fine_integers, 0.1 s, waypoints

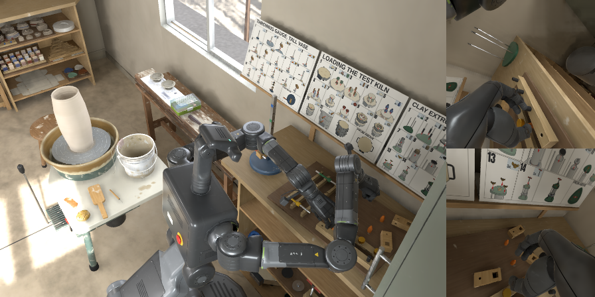R 604 -193 203, 6 18 -98, 85 -53 -4, 36, tips 15 21 124, 24 72 125, 6 72 125, -10 40 66, -21 39 59. L 458 -186 110, 34 -2 -94, -18 98 -8, 25, tips 15 -27 124, 23 -67 125, 6 -67 125, -10 -40 66, -21 -39 60. Base. Camera -292 -838 1315, 33 67 -67, 90 -44 0
60409,-19304,20255,-26339,-14534,-2122,3557,1464,2130,12412,2404,7210,12508,649,7164,12480,-1034,4002,6643,-2146,3858,5941,45846,-18612,10992,-2671,27848,-717,2508,1534,-2688,12402,2335,-6681,12526,624,-6711,12530,-967,-4049,6626,-2138,-3930,5996,0,0,0

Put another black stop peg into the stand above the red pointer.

60471,-19808,20170,-26320,-14489,-2139,3622,1416,2139,12415,2400,7198,12507,650,7192,12456,-944,4017,6494,-2120,3858,5950,45761,-19238,10792,-2708,27872,-656,2508,1546,-2676,12404,2332,-6678,12527,623,-6710,12533,-982,-4080,6522,-2101,-3986,5962,0,0,0
